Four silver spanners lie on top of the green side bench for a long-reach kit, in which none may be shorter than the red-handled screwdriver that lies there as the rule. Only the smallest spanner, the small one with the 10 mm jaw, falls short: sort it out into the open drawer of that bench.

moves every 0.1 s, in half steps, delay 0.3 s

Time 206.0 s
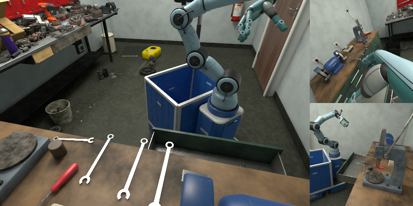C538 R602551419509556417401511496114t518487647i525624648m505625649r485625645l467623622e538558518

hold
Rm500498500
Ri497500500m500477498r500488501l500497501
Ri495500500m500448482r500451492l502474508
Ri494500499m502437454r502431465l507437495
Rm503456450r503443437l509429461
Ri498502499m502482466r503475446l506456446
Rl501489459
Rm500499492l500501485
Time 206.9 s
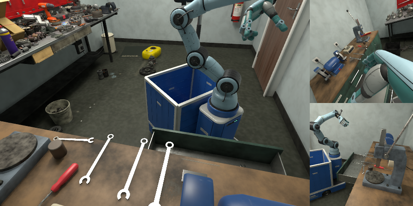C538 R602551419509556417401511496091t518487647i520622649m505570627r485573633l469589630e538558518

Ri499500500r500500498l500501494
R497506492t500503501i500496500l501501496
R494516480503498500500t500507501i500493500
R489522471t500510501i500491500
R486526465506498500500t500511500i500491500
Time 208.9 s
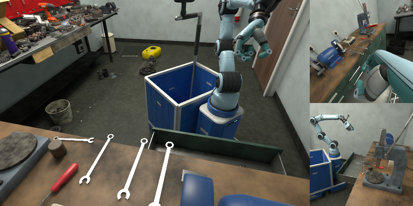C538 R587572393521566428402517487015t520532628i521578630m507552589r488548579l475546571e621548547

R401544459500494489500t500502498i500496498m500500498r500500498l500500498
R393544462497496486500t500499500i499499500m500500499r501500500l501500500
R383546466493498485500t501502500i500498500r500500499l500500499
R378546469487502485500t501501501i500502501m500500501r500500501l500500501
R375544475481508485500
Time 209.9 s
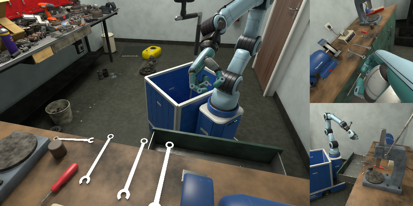C538 R543591377535554424408534481012t521535628i521577630m507551588r488548578l474546571e631534498

R411528495477540503500
R419524498482542505500
R426522496485544507500
R429520496487546507500
R436518495490546507500
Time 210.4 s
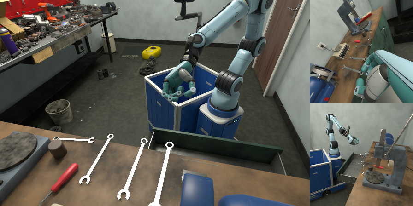C538 R520596374518539409406533496012t521535628i521577630m507552588r488548578l474546571e625537490

R439516495494546506500
R442516492497546506500
R443514490502546507500
R446514490503546506500
R446512490506544506500
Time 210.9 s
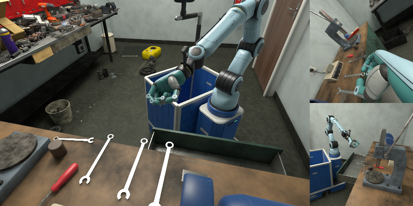C538 R503600373485531406408529524012t521535628i521577630m507552588r488548578l474546571e619542488

R446512490509544503500
R447510489510544501500
R449510487513544498500
R450510486514542497500
R450510486515542495500
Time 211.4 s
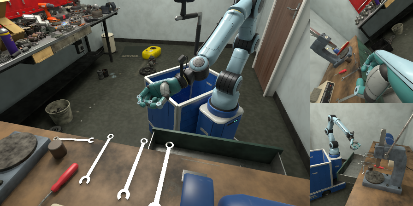C538 R489603372454533418420524555012t521535628i521577630m507552588r488548578l474546571e608538478

R450510489517542494500
R450508486518540492500
R450508486518540490500
R450508486518538487500
R449508487518538484500
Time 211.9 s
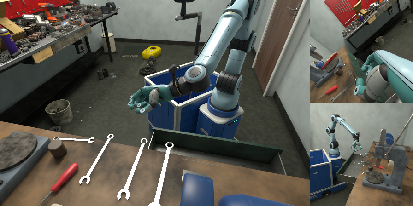C538 R475606371430544443445518582012t521535628i521577630m507552588r488548578l474546571e593537457

R447508486519536483500
R449508487518534481500
R452508487518532481500
R454506490515530484500
R460508490514526485500
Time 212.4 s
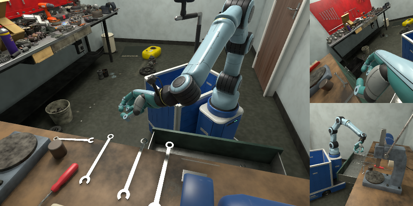C538 R464608370424557469470510595012t521535628i521577630m507552588r488548578l474546571e581541441

R470506494511520488500
R483504495
R493500499
hold
hold
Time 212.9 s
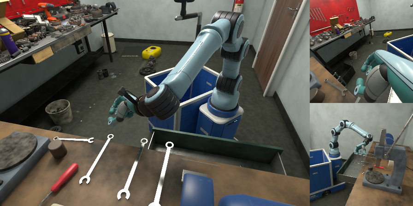C538 R455611369428569493492501600012t521535628i521577630m507552588r488548578l474546571e567550426

hold
R479504493500500497500
R456508486501500493500t500503499i500497499m500500499r500500499l500500499
R433516481501500487500t500501500i500498500m500500501r500500501l501500500
R422518478501500484500t500502499i500498499m500501500r499500500
R410520476500500486500t500504499i501496499m500500498r500500498l500501498
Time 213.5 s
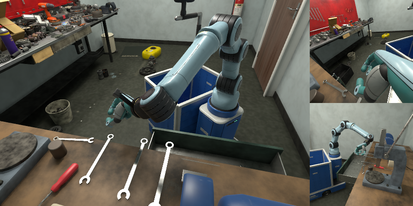C538 R453611368429570495494500600012t521535628i521577630m507552588r488548578l474546571e565551424

R406526471501500487500t500499500i500499500m500501500r500500501l500500501
R410530476501500487500t500501500i500498499m500500499r500500499l500500499
R419534478501498487500t499498501i499502501m500500502r500500501l500500501
R432534485500498489500
R446536487500498489500
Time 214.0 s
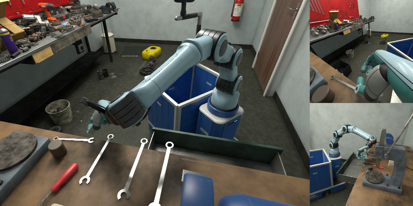C538 R434616362438578497494500600007t521538627i521574629m507552587r488548578l475547571e547568412

R462534494501498490500
R473530496501500493500
R486518498500500497500
hold
hold
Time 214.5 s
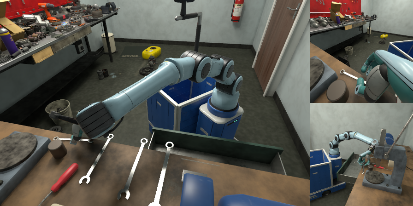C538 R422623359445584497494500600009t520537628i521575630m507552588r488548578l474547571e536581407

hold
hold
R500500500
R499504499
R496508496500500497500
R496510496500502497500
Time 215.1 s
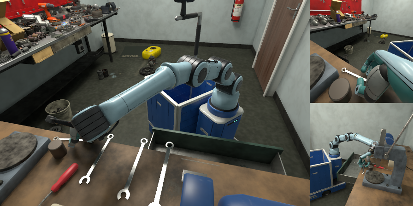C538 R420626359446584497494500600009t520537628i521575630m507552588r488548578l474547571e534584406

R497512497
R499512499
R500512500
R500514500
R500514500
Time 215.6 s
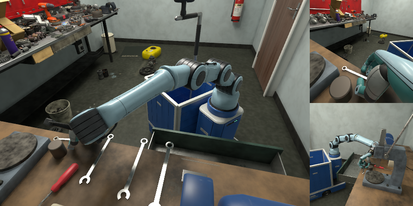C538 R420628358447585497495500600009t520537628i521575630m507552588r488548578l474547571e533587405

R500512500
R500516500
R500500500
Rt500500501
hold
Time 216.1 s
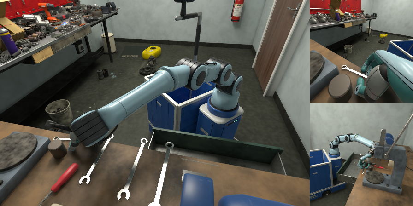C538 R420630358447585497494500600009t521537627i521575629m507552588r488548578l474547571e533587405

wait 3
Rt500503500i501496500
Rt500504500i501495500
Ri501495500
Ri500495500
Rt499502500i500495500
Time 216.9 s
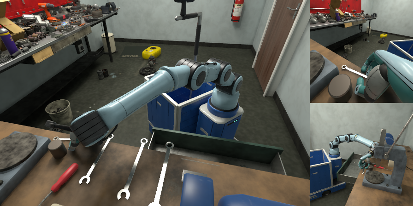C538 R420630358447585497494500600007t521538628i521573630m507552588r488548578l474547571e533587405

Rt499503500i500495500
R500502500t500504500i501495500
Rt500504500i501495500
Rt499500500i500499500
Rt500502498i500497497m500500499
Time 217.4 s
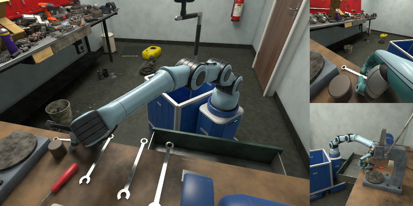C538 R420630358447585497495500600000t521542628i522566630m507552588r488548578l474547571e533587405

Rt501505497i501494496m500500496r500500497l501500497
Rt501507496i502492495r500500496
Rm500500496l501501497
Rt500508497i501492496m500500496r500500497l501501497
Rm500500496r500500497l501501497
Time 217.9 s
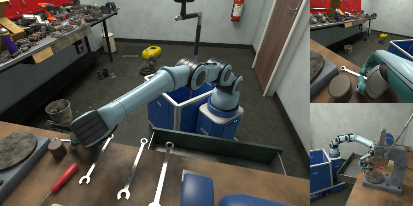C538 R420630358447585497495500600000t521543628i522565630m508552587r488548578l474547570e533587405

Rm500500496r500500497l500500497
Rt501508496m500500496r500501497l500500497
Rm500500496r500501497
R501498501m500500497r500501497l500501497
R501488501m500501498r500501497
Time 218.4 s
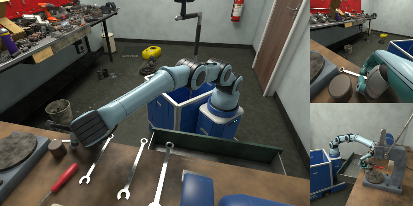C538 R419630358447585497495500600000t520543628i522565630m508552580r488548572l475548565e533587405

R501476501500500503500
R500462500t501505498i501494497m500502498r499502499l500501499
R503454500500500506500t501503499i501496498m500501499
R506446500499500510500m500500501l500500501
R517442502499500513500t501504498m500499502r500500501
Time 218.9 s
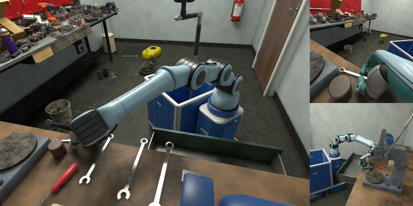C538 R420628358447585497494500600000t520543628i522565630m508553576r489549567l474549561e533586405

R531438502499500516500
R542446502500500517500
R550454503500500517500
R543470505499500513500
R527484501m500500501r500500501l501500501
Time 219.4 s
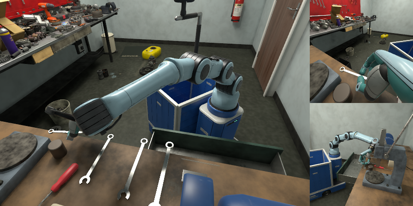C538 R422616359441581497494500600000t521543628i522564630m508553576r488550568l474549562e537579407

hold
hold
hold
hold
R500498503
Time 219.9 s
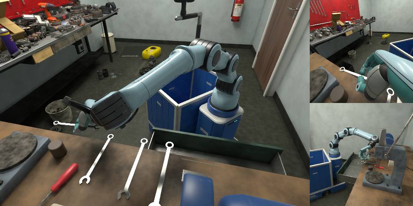C538 R429610359434575496494500600000t521543628i522564630m508553577r488550569l474549562e546569411

R516496504500496500500
R543496510500490500500
R573494516499482501500
R597496523499478501500t501505498r500500499e590396568
R612494527500474500500t501506497i501495497m500500499l500500499
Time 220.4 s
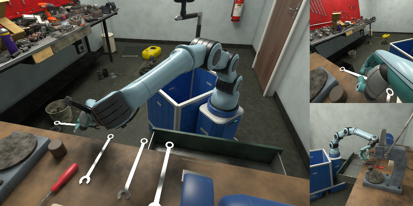C538 R430610359434575495493500600000t521543628i522564630m508553577r488550569l474549563e546568411

R624494529500470500500m500501498r500501498
R628494531500468500500t501507496i501494496l500500499
R631494530499468499500t501508496i501493496
R630494529500470500500r500500499l500501499
R628494531500470500500
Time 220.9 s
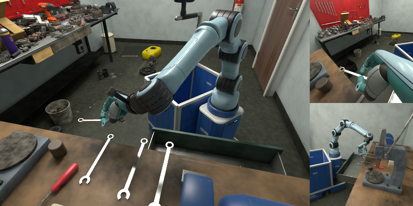C538 R453608364435574482474500596000t521543628i523564630m508553576r488551568l474549562e566548426

R628494531500470500500m500500499
R628494531499468499500
R630496529499470499500
R630502529500472500500
R627512529500474500500
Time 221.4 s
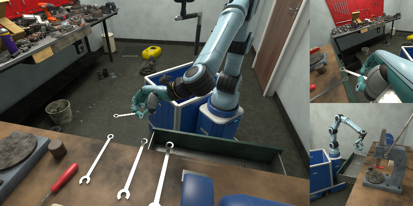C538 R482607370440573467451500587000t521543628i522564630m508554575r488551567l474550561e588534448

R624524526500474500500
R615544524500472500500
R604566521500470500500
R588588517500470497500
R570606514500472497500
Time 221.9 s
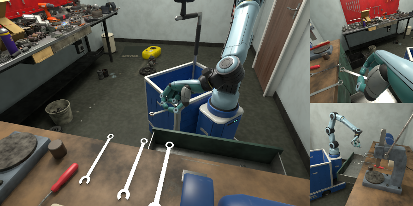C538 R514611376449572453432499573000t521543628i522564630m508554574r488551567l474550561e607529474

R548618507500474497500
R530626503501476499500
R516630501501476499500
R506632500500474500500e483540462
R500632500499472499500e481550462
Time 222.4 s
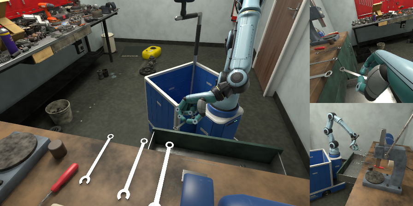C538 R529634379460572443418500557000t521543628i522564630m508554574r488551567l474550561e609532478

R499632499499472499500e479560461
R497632497499472499500
R497632497500472500500
R497632497500474500500
R496632496504478498500
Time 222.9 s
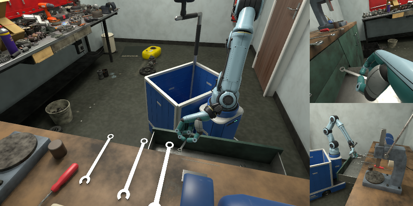C538 R530661378471572437409500541000t521543628i522564630m508554574r488551567l474550561e606540471

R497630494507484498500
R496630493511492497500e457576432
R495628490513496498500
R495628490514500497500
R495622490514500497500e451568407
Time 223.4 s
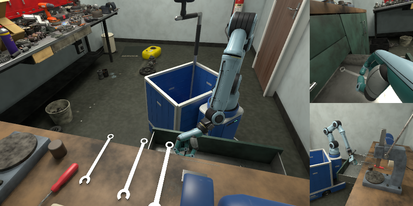C538 R530694377484575436403500524000t521543628i522564630m508554574r488551567l474550561e597560457

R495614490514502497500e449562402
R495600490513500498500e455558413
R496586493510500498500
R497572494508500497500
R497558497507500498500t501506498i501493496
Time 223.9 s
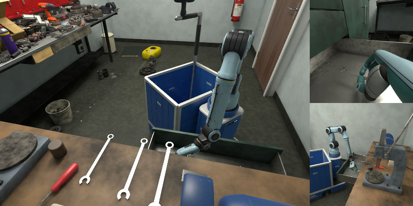C538 R530719375486581444403500524000t521543628i522564630m508554574r488551567l474550561e588572441

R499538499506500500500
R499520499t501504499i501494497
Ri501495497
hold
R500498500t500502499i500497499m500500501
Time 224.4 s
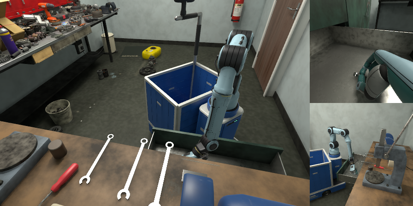C538 R529733374487585449403500524000t521546627i522563630m508554574r488551567l474550561e583583429

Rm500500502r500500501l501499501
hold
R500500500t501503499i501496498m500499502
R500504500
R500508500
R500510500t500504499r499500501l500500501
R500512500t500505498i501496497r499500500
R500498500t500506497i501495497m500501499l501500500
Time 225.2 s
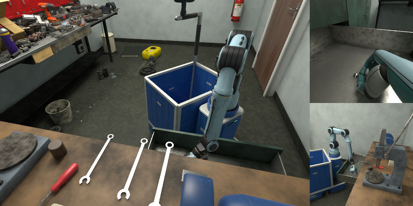C538 R529733374487585449403500524000t522545628i523562630m508553577r488551568l474549562e583583429

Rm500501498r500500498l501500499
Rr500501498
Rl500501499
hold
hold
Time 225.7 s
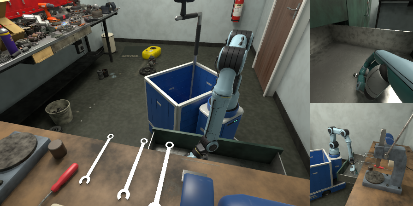C538 R529734374487585449403500524000t521545628i523562630m508553575r488551567l474549561e582584428

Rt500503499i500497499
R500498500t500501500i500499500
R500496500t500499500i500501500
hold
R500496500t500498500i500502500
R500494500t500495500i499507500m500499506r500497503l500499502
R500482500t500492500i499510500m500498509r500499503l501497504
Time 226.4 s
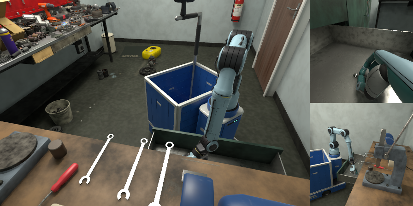C538 R529733374487585449403500524000t521545628i523562630m508553575r488551567l474550561e582583428

R501470501t499490501i498511500m500498509r500498508l501497507
R501452501t499489502i498511500m500500507r500500505l501499504
R502436504499500499500t498490501i498511500l500500502
R502416504494500500500t499492499i499509499r500500502l500500502
R502402510493500502500m500500501r500500502
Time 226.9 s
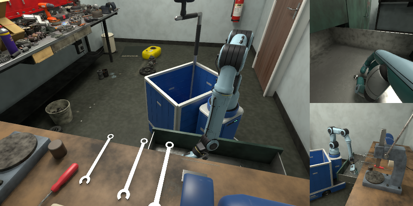C538 R529730374487585449403500524007t521537628i522573630m508551584r488549571l474547565e583581430

R503388514489500503500t500499499i500502500r500500502l501500502
R505378518486502503500t500501500r500500502l501500502
R506374520486502503500
R505374518486500503500
R505380518486500503500r500499501
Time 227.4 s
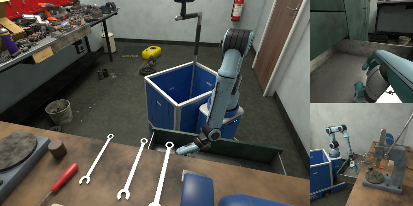C538 R530711375486582445403500524025t520526628i520585629m508552588r488549576l474547569e589567441

R503390517486500503500
R505406515487500502500r500499501
R503422511490500502500
R502452507493500502500
R500478503
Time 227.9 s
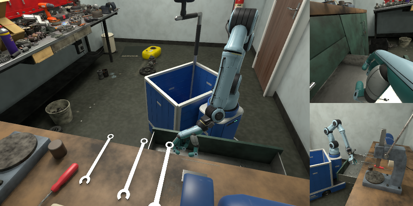C538 R531684379484575436403500525024t519527628i520585630m508552588r488548578l475547570e599551462

hold
hold
hold
hold
hold
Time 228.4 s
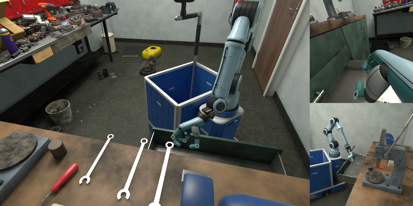C538 R531673381483572432403500525024t520527628i520585630m508552588r488548579l475547570e604547470

hold
hold
hold
hold
hold
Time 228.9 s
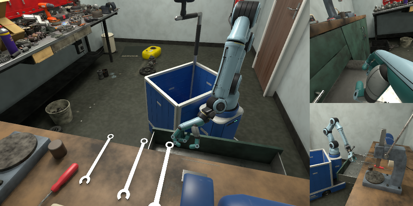C538 R531673381483572432403500525024t520527628i520585630m508552588r488548579l475547570e604547470

hold
hold
hold
hold
hold
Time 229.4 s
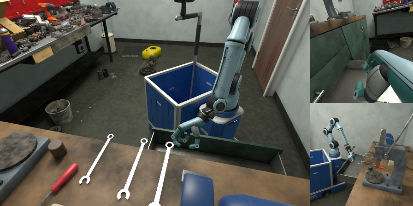C538 R531673381483572432403500525024t520527628i520585630m508552588r488548579l475547570e604547470

done
